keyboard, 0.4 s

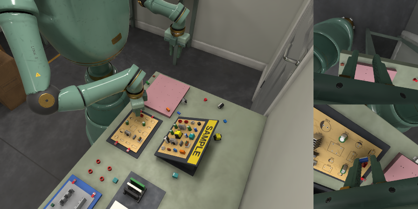R -75 737 544, 0 100 2, -26 -2 97, 20. L 102 678 862, 0 100 0, 86 0 -51, 30. Base. Camera 1585, 1 79 62, 100 -1 0

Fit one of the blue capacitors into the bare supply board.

R> r1 s15 i1 e15 x2
